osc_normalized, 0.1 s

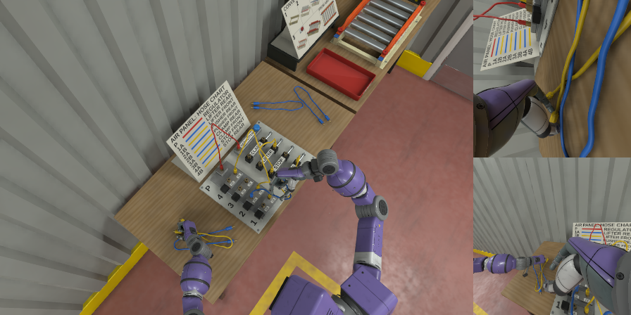R 499 -202 1192, -23 64 -73, 94 34 0, 13, tips 15 27 124, 15 67 125, 7 43 74, -10 40 66. L 726 156 832, 50 53 -69, -71 70 2, 13, tips 15 -27 125, 15 -67 125, 7 -43 74, -10 -40 66. Base. Camera 265 149 2370, 34 -26 -90, -63 -77 -2

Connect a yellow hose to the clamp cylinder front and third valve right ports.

[0.000, 0.000, 0.000, 0.000, 0.000, 0.000, 0.72, 0.000, 0.000, 0.000, 0.000, 0.000, 0.000, 0.000, 0.000, 0.000, 0.000, 0.000, 0.000, 0.000, 0.000, 0.000, 0.000, 0.000, 0.000, 0.88, 0.000, 0.000, 0.000, 0.000, 0.000, 0.000, 0.000, 0.000, 0.000, 0.000, 0.000, 0.000, 0.000, 0.000, 0.000]
